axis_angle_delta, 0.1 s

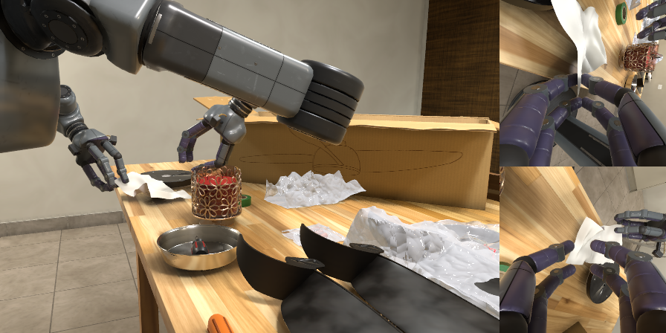R 544 -115 110, -16 63 -76, -2 77 64, 24, tips 22 -22 176, 22 22 176, -22 21 176, -22 -22 176. L 483 90 54, -13 -76 -64, -26 -60 76, 0, tips 22 4 177, 22 -11 177, -22 -8 177, -22 5 177. Camera -379 -660 296, 91 38 -18, 39 -92 0

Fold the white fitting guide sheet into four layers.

right position: 0.0 0.2 0.2; rotation: -0.95 -0.30 0.00 5.5; gripper: 1.6; thumb: 0.0 0.5 0.0; index: 0.0 -0.5 0.0; middle: 0.0 -0.6 0.0; ring: 0.0 0.5 0.0
left position: -0.8 -0.2 -0.9; rotation: -0.56 0.57 0.60 3.4; thumb: 0.0 -2.3 -1.2; index: 0.0 3.4 -1.9; middle: 0.0 3.2 -1.8; ring: 0.0 -3.2 -1.9
